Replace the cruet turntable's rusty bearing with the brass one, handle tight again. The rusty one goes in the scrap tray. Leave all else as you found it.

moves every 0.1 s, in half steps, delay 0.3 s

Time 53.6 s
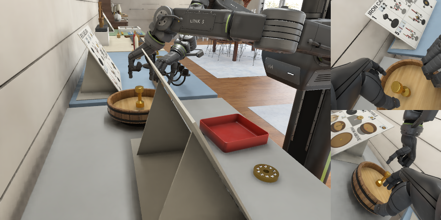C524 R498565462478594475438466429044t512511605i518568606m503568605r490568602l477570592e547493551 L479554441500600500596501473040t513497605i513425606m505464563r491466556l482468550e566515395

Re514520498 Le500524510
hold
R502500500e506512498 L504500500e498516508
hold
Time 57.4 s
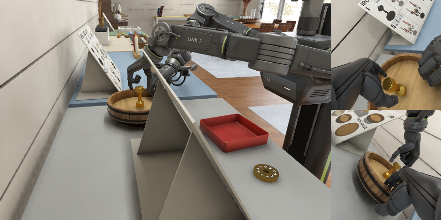C524 R494578462479594474442466426040t512513605i518565606m503565605r490566602l477568592e544512553 L478565441500600500596500473031t513491604i513430605m505464562r492466556l482467550e565526396

Rt500505500i500494500m500495500r500495500l500495500
Rt500505500i500494500m500495500r500495500l500495500
Rt500505500i500494500m500495500r500495500l500501500
Rt500505500i500494500m500495500r500495500
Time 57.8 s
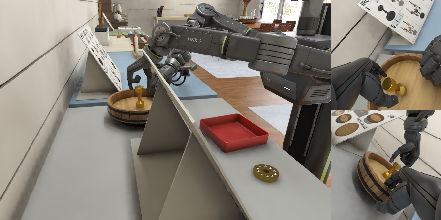C524 R494578462479594474442466426026t513519605i518557606m503558605r490559602l477562592e544512553 L478565441500600500596500473031t513491604i513430605m505464562r492466556l482467550e565526396

Rt500505500i500494500m500495500r500495500
Rt500505500i500494500m500495500r500495500
Rt500505500i500493500m500495500r500499500
Rt500506500i500499500m500494500
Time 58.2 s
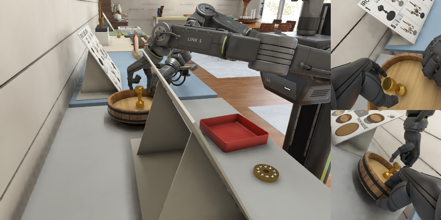C524 R494578462479594474442466426014t513525605i518550606m503552605r490553603l477563592e544512553 L478565441500600500596501473031t513491604i513430605m505464562r492466556l482467550e565526396

Rt500502500i500498499m500499500r500498499
R504498500t501508497i500492497m500498498
Rt501514495i499488496m500496497l500499500
Rt502518493i499486495m500494497r500497499
hold
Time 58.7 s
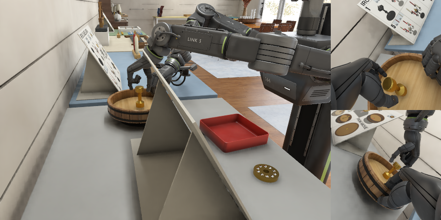C524 R494578462479594474442466426008t513529605i518548606m503550606r489552602l477563592e544512553 L478565441500600500596500473031t513491604i513430605m505464562r492466556l482467550e565526396

Rl500499500
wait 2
Lt500495500i500505500
hold
Lt500495500i500505500
Lt500496500i500505500
Lt500496500i500505500
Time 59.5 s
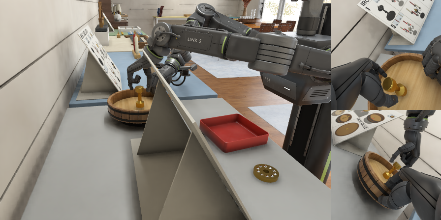C524 R494578462479594474442467426006t513529604i518548606m503549605r489552602l477562592e544512553 L478565441500600500596501473026t513488604i513434605m505464562r492466556l482467550e565526396

Lt500496500i500505500
Lt500496500i500505500
Lt500496500i500505500
Lt500496500i500501500
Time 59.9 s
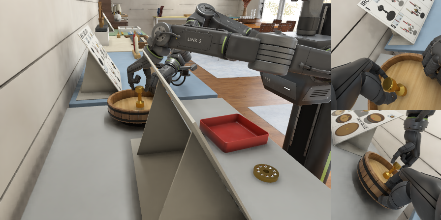C524 R494578462479594474442467426006t513529604i518548606m503549605r489552602l477562592e544512553 L478565441500600500596500473019t513483604i513440605m505464562r492466556l482467550e565526396

L504498500t500496500
Lt500496499i500507498
Lt500490498i501513497m500500498r500500498l500500498
Lt501486496i502518495m500500497
Lr500500497l501500498
Lt501486496m500500497l501499498
Lr500500498
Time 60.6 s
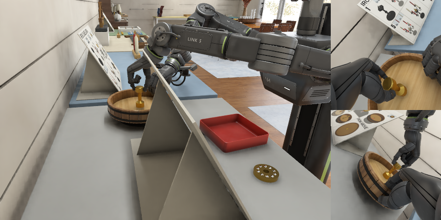C524 R494578462479594474442467426006t513529604i518548606m503549605r489552602l477562592e544512553 L478565441500600500596500473013t513479604i512442605m505464560r492466553l482467548e565526396

Lm500500497r500500498l500500498
hold
Lm500500497r500500498l500500498
hold
Lm500500498r500500498l500499498
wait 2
Lm500499499r500499499l500499499
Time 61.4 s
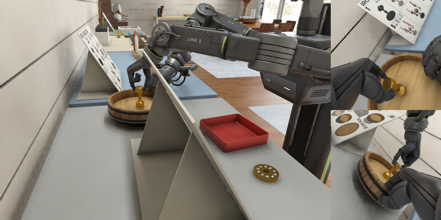C524 R494578462479594474442467426006t513529604i518548606m503549605r489552602l477562592e544512553 L478565441500600500596501473013t513479604i512442605m505463554r492466549l482466544e565526396

hold
hold
hold
Lr500499499
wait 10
L504498500500494500500
L504498500500482500500
L504498500500470500500
L504498500500462500500
Ri498486494m501494497r501497499l500499500 L504496500500460500500
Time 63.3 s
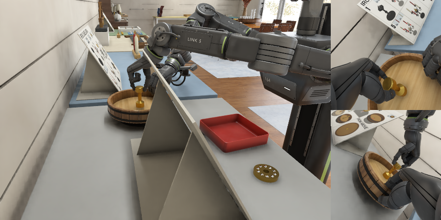C524 R494578462479594474442467426006t513529604i518548606m503549605r489552602l477562592e544512553 L478565441500600500597501474014t513479604i512442605m505463553r492465547l482465543e565526396

L502496498500458500500t505486497r499499500
L502496500500458500500
Ri500487496l500499500 L504498500500458500500
L504498502500458500500
